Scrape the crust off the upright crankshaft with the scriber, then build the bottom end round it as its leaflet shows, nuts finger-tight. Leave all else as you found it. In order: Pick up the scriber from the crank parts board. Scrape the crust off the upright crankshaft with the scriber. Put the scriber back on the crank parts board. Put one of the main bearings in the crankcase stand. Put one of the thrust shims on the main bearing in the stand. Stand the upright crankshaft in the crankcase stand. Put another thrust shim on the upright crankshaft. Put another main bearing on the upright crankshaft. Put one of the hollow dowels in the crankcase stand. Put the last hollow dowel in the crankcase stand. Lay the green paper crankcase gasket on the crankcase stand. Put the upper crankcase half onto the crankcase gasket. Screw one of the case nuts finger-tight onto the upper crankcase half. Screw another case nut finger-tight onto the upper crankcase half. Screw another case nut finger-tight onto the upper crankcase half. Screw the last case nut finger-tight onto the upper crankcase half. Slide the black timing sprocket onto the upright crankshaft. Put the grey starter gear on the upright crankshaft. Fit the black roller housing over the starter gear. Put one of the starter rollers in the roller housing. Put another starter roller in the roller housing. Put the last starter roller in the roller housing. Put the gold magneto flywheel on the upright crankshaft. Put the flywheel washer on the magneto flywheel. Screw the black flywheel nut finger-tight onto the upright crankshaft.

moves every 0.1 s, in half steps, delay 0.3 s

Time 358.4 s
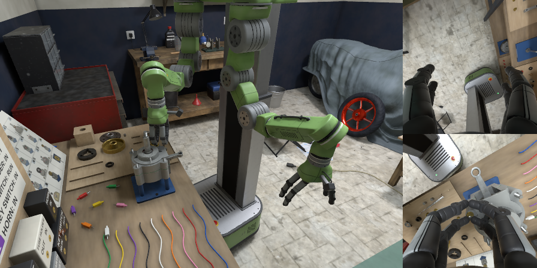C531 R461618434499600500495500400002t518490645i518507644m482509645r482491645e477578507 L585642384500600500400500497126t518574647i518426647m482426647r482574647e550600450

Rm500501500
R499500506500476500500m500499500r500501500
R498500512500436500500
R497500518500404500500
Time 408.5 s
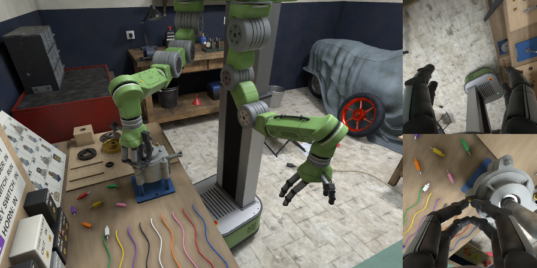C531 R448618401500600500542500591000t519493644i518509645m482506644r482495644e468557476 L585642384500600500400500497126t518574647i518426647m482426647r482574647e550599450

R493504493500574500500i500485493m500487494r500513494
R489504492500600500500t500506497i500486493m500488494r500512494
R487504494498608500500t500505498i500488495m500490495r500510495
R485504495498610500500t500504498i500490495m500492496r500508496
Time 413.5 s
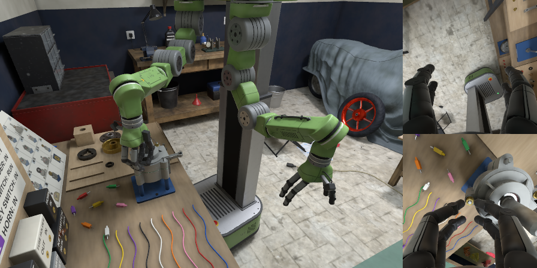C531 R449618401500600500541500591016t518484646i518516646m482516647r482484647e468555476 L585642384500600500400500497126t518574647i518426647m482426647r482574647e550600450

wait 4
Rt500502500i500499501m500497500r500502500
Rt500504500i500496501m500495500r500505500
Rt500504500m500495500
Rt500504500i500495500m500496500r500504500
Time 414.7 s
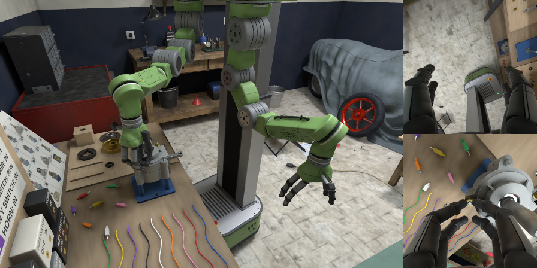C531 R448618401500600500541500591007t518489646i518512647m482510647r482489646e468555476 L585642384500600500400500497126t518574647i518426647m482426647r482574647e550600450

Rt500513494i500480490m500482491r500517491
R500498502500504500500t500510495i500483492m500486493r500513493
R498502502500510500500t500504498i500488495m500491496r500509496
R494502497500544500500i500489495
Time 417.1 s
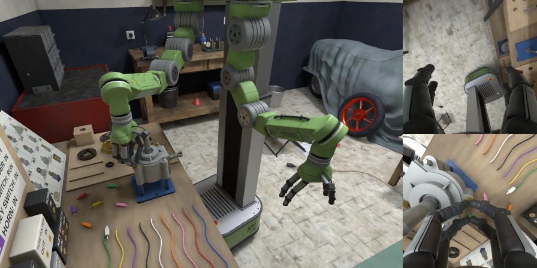C531 R440618404500600499459499409000t519492645i518507645m482506646r482493645e463565478 L585642384500600500400500497126t518574647i518426647m482426647r482574647e550599450

Rt500499500i500499499m500499499r500501499
Rt500495501i500504500m500505500r500496500
Rt500492501i500508501m500509501r500492501
Rt500491502i500509502m500509501r500492501
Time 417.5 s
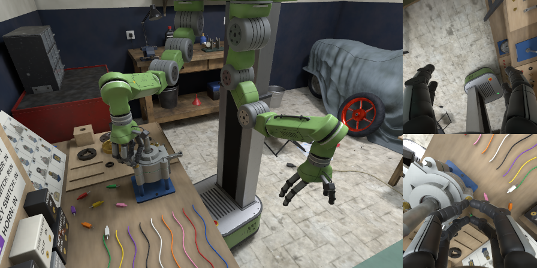C531 R440618404500600500458500409000t519492645i518507645m482506646r482493646e463565478 L585642384500600500400500497126t518574647i518426647m482426647r482574647e550599450

Rt500491503i500507502
R502500502500496502500t500495502i500503501
R500498498500460502500t500499500
R498500491500420500500
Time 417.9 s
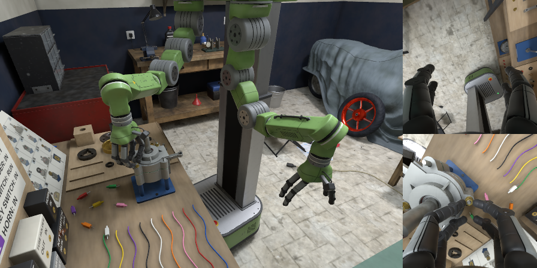C531 R440619405500600500458500409014t519485646i518514646m482515646r482486646e463565478 L585642384500600500400500497126t518574647i518426647m482426647r482574647e550599450

R498500487500396500500t500501500
R501498486498392500500t500501500
R506498487498392500500
R508500487498392500500
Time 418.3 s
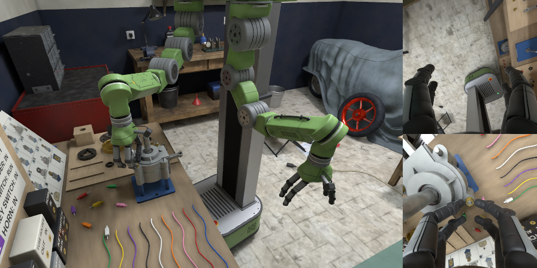C531 R440619403500600500494500400017t519483646i518516647m482516647r482484646e463563477 L585642384500600500400500497126t518574647i518426647m482426647r482574647e550599450

R512498490500390500500
R514496492500390500500
R515496495498392500500
R516498499498392500500
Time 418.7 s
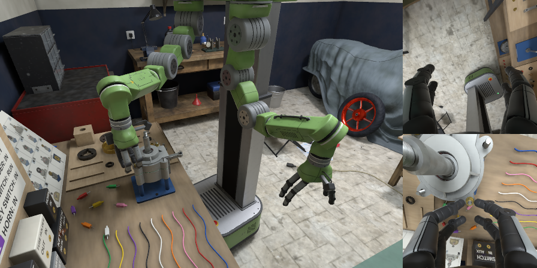C531 R441619400500600500567500425017t519484646i518516647m482516647r482484646e463557474 L585642384500600500400500497126t518574647i518426647m482426647r482574647e550599450

R518498503498390500500
R517498507500390500500
R517498509500392500500
R516498511498392500500
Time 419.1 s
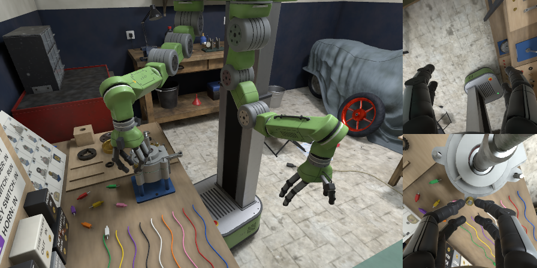C531 R444619398500600500600500495017t519484646i518516647m482516647r482484646e465554473 L585642384500600500400500497126t518574647i518426647m482426647r482574647e550599450

R516498515498392500500
R511498516500396500500
R505500515500430500500
R500502510500472500500
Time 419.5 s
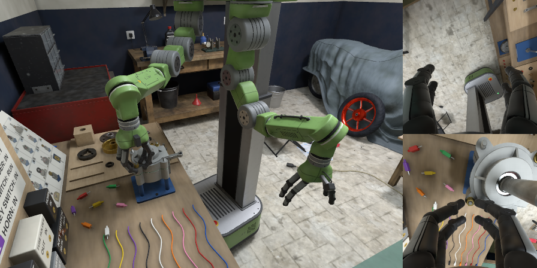C531 R447618399500600500574500567017t519484646i518516647m482516647r482484646e467555474 L585642384500600500400500497126t518574647i518426647m482426647r482574647e550599450

hold
R497502504500500500500e500490498 Le500502498
hold
hold
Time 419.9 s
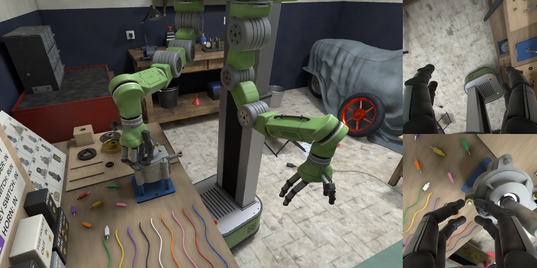C531 R448618401500600500542500591016t519484646i518516647m482516647r482484646e468556476 L585642384500600500400500497126t518574647i518426647m482426647r482574647e550599450

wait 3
Rt500505500i500495500m500495500r500504500
R502502502
Rt500505500i500495500m500495500r500504500
Rt500504499i500493498m500493498r500506498
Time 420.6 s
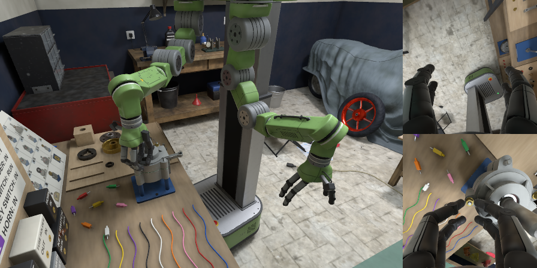C531 R448618401500600500542500591016t519484646i518516647m482516647r482484646e467555476 L585642384500600500400500497126t518574647i518426647m482426647r482574647e550599450

Rt500514494i500480491m500480491r500519491
Rt500521489i500470483m500471483r500529484
R499498504498502500500t500516492i500476487m500481489r500520490
R500500502500504500500t500510495i500480490m500484492r500516492
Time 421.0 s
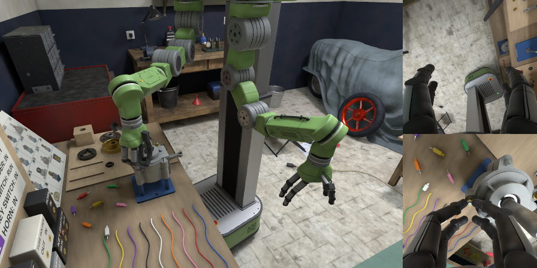C531 R448619401500600500542500591005t519490646i518511647m482510646r482489646e468555476 L585642384500600500400500497126t518574647i518426647m482426647r482574647e550599450

R496500497500528500500t500508496i500484492m500488494r500512494
R493502493500568500500t500506497i500487493m500490495r500510495
R489502492500598500500t500504498i500489495m500492496r500508497
R485502491500608500500i500490496m500493497r500506498
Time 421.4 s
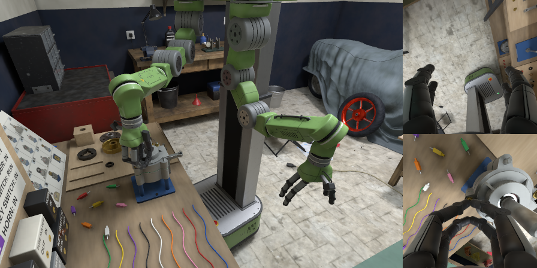C531 R448618401500600500543500590000t519494645i518508645m482505644r482494644e468555476 L585642384500600500400500497126t518574647i518426647m482426647r482574647e550599450

R483502495500610500500t500503498i500491496m500494497
R482502499498608502500t500503499
R482502501498608502500r500506497
R481502505500610500500
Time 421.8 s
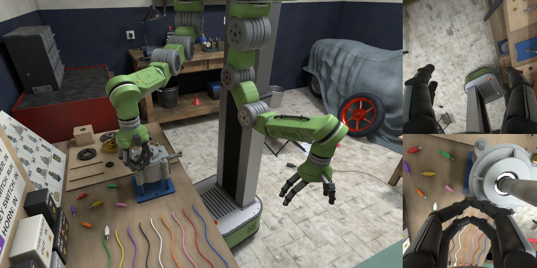C531 R447618399500600501586500550000t519494644i518508645m482506644r482494644e466554473 L585642384500600500400500497126t518574647i518426647m482426647r482574647e550599450

R482502507500610500500
R484502511500610500500i500492497
R485502514498608502500
R487502518500610502500t499502499m500495498r500505498
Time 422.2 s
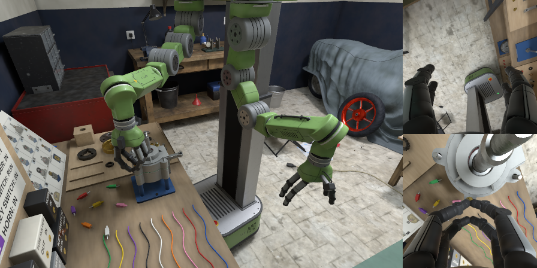C531 R443618398500600500597500476000t519494645i518508645m482506645r482494644e464553472 L585642384500600500400500497126t518574647i518426647m482426647r482574647e550599450

R490502519500610500500
R494502519500610500500i500493497r500504498
R496502522500608502500
R500502522500608502500t500503499i500493497r500505498
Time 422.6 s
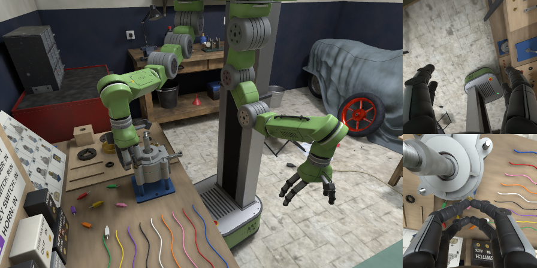C531 R441618400500600500552500415000t519494645i518508645m482506645r482494644e463558474 L585642384500600500400500497126t518574647i518426647m482426647r482574647e550599450

R503504519500586500500i500492497
R502504511500546500500t500504498m500494497r500506497
Rr500506498
hold
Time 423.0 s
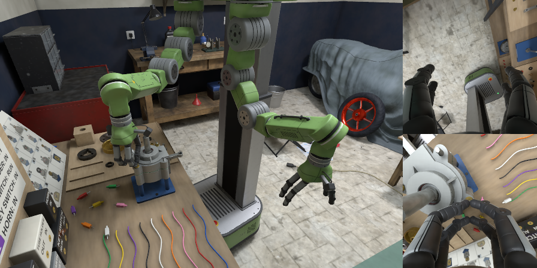C531 R440618403500600499477499403000t518493645i518508645m482506645r482494644e463564477 L585642384500600500400500497126t518574647i518426647m482426647r482574647e550599450

Ri500492496m500493497r500506497
Rt500503499i500493497m500495498r500505498
Rt500499500i500500499m500501500r500499500
Rt500493502i500506501m500508502r500493502
Rt500491502i500509502m500510502r500491502
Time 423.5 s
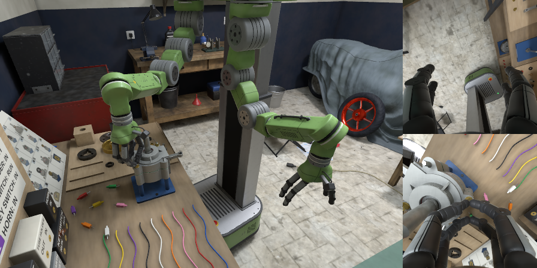C531 R440618404500600499458499409000t518493645i518507645m482506645r482494644e464565478 L585642384500600500400500497126t518574647i518426647m482426647r482574647e550599450

Rt500490502i500510502
Rt500490503i500505501
R501500504
Rt500499501r500499500
R500500500500476500500t500501500
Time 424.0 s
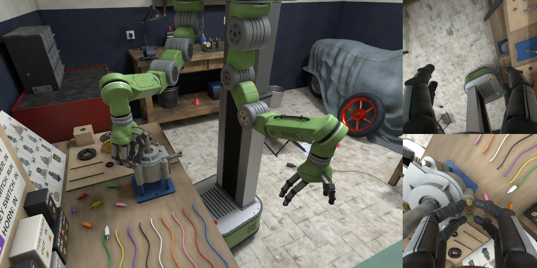C531 R440619404500600500458500409016t519484646i518516647m482515647r482485646e464565478 L585642384500600500400500497126t518574647i518426647m482426647r482574647e550599450

R497500493500436500500t500502500
R498500489500404500500
R501500486500392500500t500501500
R504500487500390500500
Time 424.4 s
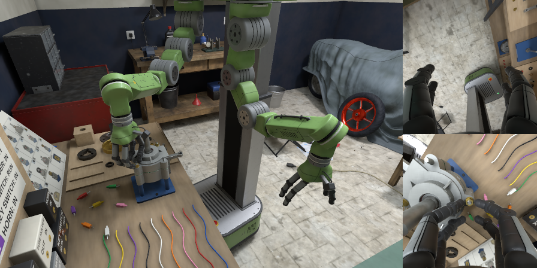C531 R440618404500600500469500405018t519483647i518516647m482516647r482484646e464565478 L585642384500600500400500497126t518574647i518426647m482426647r482574647e550599450

R506500487498392500500
R510498490498392500500
R514496490498390500500
R515496495498390502500
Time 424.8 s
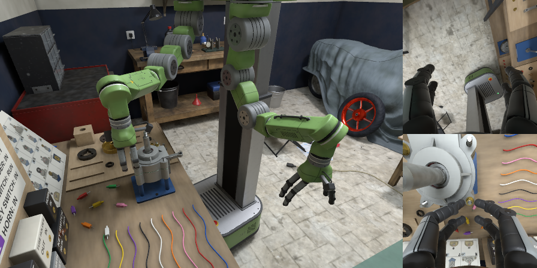C531 R440619401500600501544501410016t519484647i518516647m482516647r482484646e463558475 L585642384500600500400500497126t518574647i518426647m482426647r482574647e550599450

R517496497498392500500
R516498501500392500500
R516496503498392500500
R517498507498392500500
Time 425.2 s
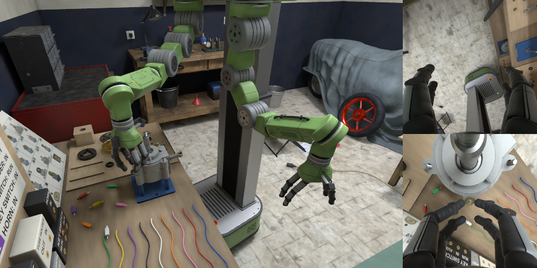C531 R443619398500600500595500468017t519484647i518516647m482516647r482484646e464554473 L585642384500600500400500497126t518574647i518426647m482426647r482574647e550599450

R518500511500392500500
R516498515500392500500
R513498517500390500500
R507500516500414500500
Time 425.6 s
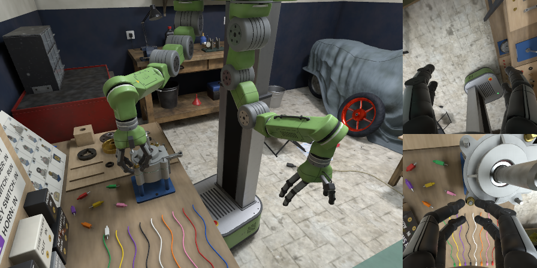C531 R446619398500600500590500544017t519484647i518516647m482516647r482484646e466555473 L585642384500600500400500497126t518574647i518426647m482426647r482574647e550599450

R502502513500456500500
hold
hold
hold
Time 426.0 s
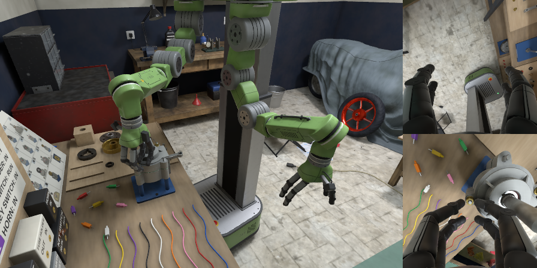C531 R449618400500600500543500590016t519484647i518516646m482516647r482484646e468556475 L585642384500600500400500497126t518574647i518426647m482426647r482574647e550599450

hold
hold
hold
hold
hold
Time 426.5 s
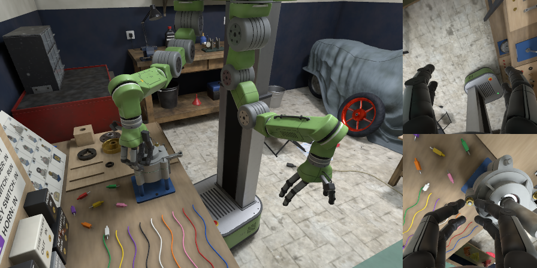C531 R448618401500600500542500591016t519484647i518516646m482516647r482484646e468556476 L585642384500600500400500497126t518574647i518426647m482426647r482574647e550599450

Rt500501500m500499500
Rt500506500i500496500m500495500r500505500
hold
Ri500496500m500495500r500505500
Ri500499500m500498500r500501500
Rt500507497i500491497m500490496r500509496
Rt500513494i500483493m500483492r500517492
Rt500511495i500485493r500514493
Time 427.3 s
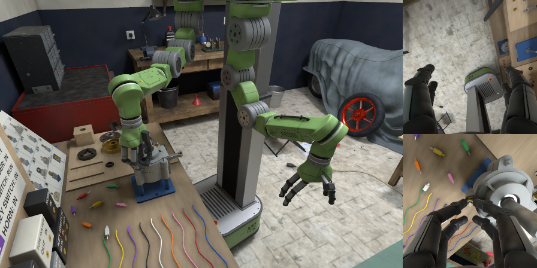C531 R448618401500600500542500591008t519489647i518513646m482512647r482489647e468556476 L585642384500600500400500497126t518574647i518426647m482426647r482574647e550599450

R502500502500504500500t500504499i500493497m500494497r500506498
R498500498500532500500t500505498i500492496m500493497r500507497e499488494 Le500502498
R493500493500572500500i500492497
R490502490500600500500t500503499i500494498m500495498r500505498
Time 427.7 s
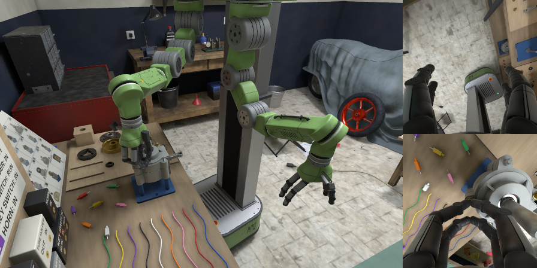C531 R448618401500600500542500591000t519494645i518508645m482505644r482494644e468557476 L585642384500600500400500497126t518574647i518426647m482426647r482574647e550599450

R487502492500608500500t500502499i500495498m500496498r500504498
R485500495498610500500t500501500i500496499m500497499r500503499
R484500497498610502500i500497499m500498499r500501499
R484502501500608502500t499500500i500498500m500499500r500501500
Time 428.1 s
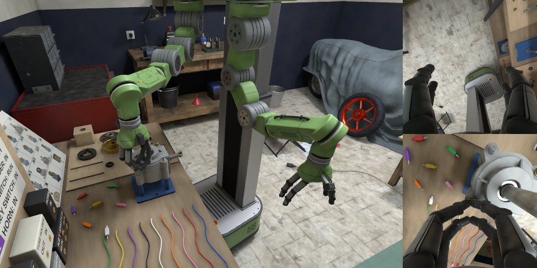C531 R447618399500600501582500557000t519495645i518509645m482506645r482494645e466554473 L585642384500600500400500497126t518574647i518426647m482426647r482574647e550599450

R483502503500608500500i500499500r500501500
R482502507498610500500t500499500m500501500r500500501
R484502511498610500500i500499500
R485502514500608500500i500499500
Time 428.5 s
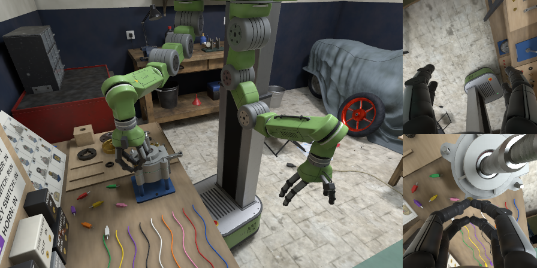C531 R444618398500600500600500493000t519494645i518509645m482506645r482493645e465554473 L585642384500600500400500497126t518574647i518426647m482426647r482574647e550599450

R489502516500610502500m500499500r500501499
R492502519500610502500t500501500i500498499m500497499r500502499
R496502522500608500500i500497499r500503499
R498502520500608500500m500497499r500503499
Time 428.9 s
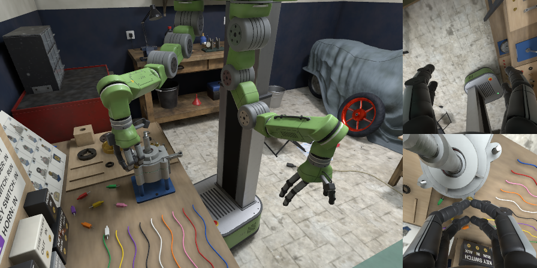C531 R441618400501600500566500425000t519493645i518509645m482508645r482492646e463556474 L585642384500600500400500497126t518574647i518426647m482426647r482574647e550599450

R502504521500608500500
R503504517500582500500m500498499r500502499
R502504509502542500500i500498499r500501499
Ri500499500m500499500
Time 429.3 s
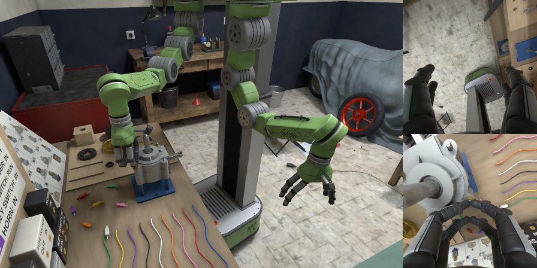C531 R440618403500600500485500401000t518493646i518509645m482507645r482493645e463564477 L585642384500600500400500497126t518574647i518426647m482426647r482574647e550599450

Ri500498500
Rm500498500r500502500
Rt500501500i500499500m500499500r500501500
Rt500497500i500503500m500504500r500497500
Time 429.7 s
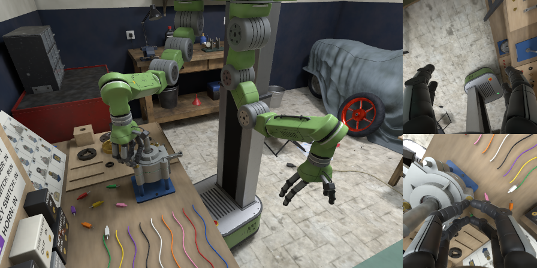C531 R440618404501600500458500409000t518493646i518509645m482506645r482493645e463565477 L585642384500600500400500497126t518574647i518426647m482426647r482574647e550599450

Rt500493501i500506501m500508501r500492501
R501502504t500491501i500507502m500509501r500492501
Rt500490502i500507502m500506501r500494501
Rt500491502i500503501
R500498500498476502500t500497501
R499500494498438502500t500500501
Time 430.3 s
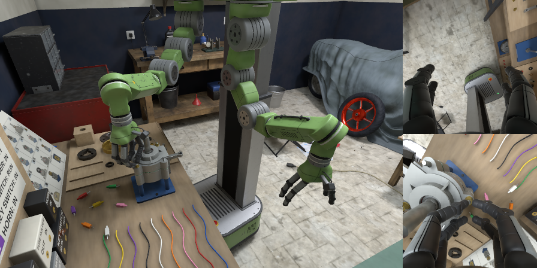C531 R440618404501600500458500409008t518489645i518513646m482513646r482487646e463565478 L585642384500600500400500497126t518574647i518426647m482426647r482574647e550599450

R498502489500412500500t500502500
R498502487500404500500
R502502488500402500500
R504502489498402502500
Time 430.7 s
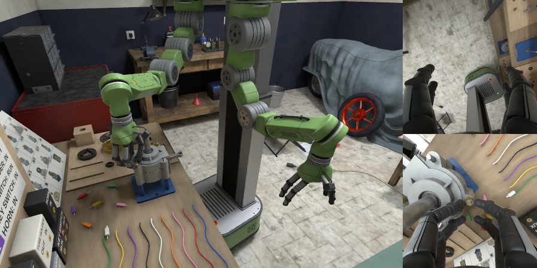C531 R440618404500600500477500403018t518482647i518516647m482516647r482484646e463564477 L585642384500600500400500497126t518574647i518426647m482426647r482574647e550599450

R508502489498404500500
R510500490498404500500
R514496492498404500500
R515498497498404502500
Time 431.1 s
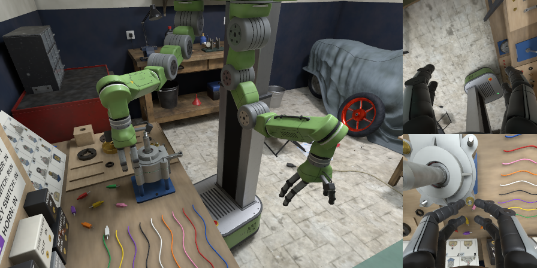C531 R440619401500600500545500411016t519484647i518516647m482516647r482484647e463558475 L585642384500600500400500497126t518574647i518426647m482426647r482574647e550599450

R514498499498404502500
R514498501500402500500
R511500504500426500500
R506498503500466500500
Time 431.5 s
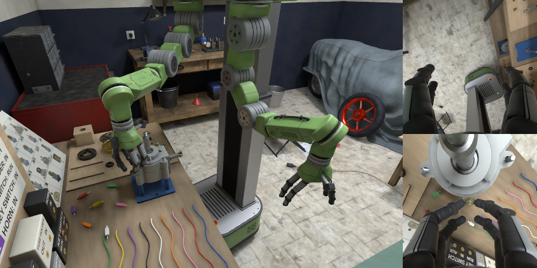C531 R442619398500600500592500460017t518484647i518516647m482516647r482484647e464555473 L585642384500600500400500497126t518574647i518426647m482426647r482574647e550599450

R503500505500492500500
hold
hold
R497498506500524500500
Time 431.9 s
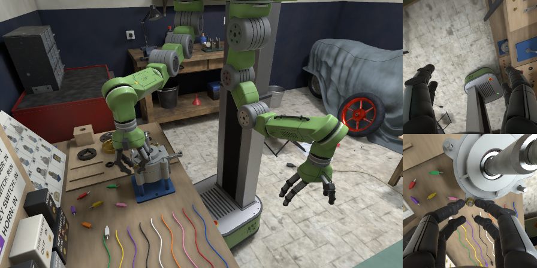C531 R445620398500600500600500509017t518484647i518516647m482516647r482484647e465554473 L585642384500600500400500497126t518574647i518426647m482426647r482574647e550599450

R491498504500560500500
R487498506500586500500
R486498508500592500500
R490498508500570500500
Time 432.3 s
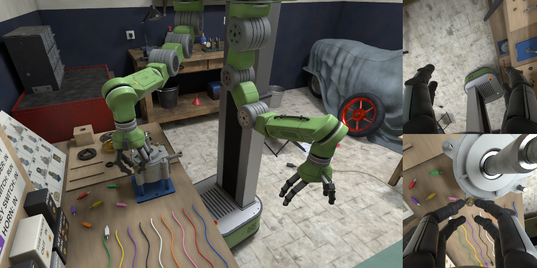C531 R444620398500600500600500504017t518484647i518516647m482516647r482484647e465554473 L585642384500600500400500497126t518574647i518426647m482426647r482574647e550599450

R497498508500534500500
hold
hold
hold
